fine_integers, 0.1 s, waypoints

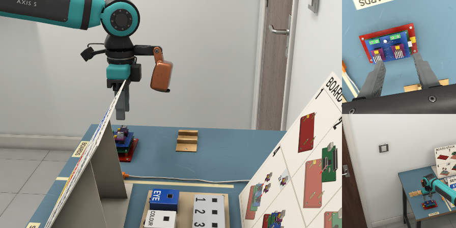R 624 -26 95, 0 0 -100, 33 94 0, 47. Camera 476 -1070 491, 23 90 -36, 97 -25 0
62386,-2591,9539,5209,30971,-15,4701

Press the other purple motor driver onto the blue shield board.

62386,-2591,14039,5199,30967,34,7622
